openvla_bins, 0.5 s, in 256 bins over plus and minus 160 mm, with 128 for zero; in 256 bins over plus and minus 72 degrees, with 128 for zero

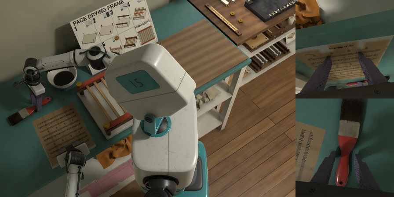R -547 29 1682, -16 65 74, -61 -66 44, 46. L -354 226 1555, -31 -5 95, -87 43 -26, 66. Base. Camera 1438, -2 -55 -84

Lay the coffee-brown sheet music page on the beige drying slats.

156 90 74 130 126 119 91 140 143 118 128 128 128 131 128 128 128
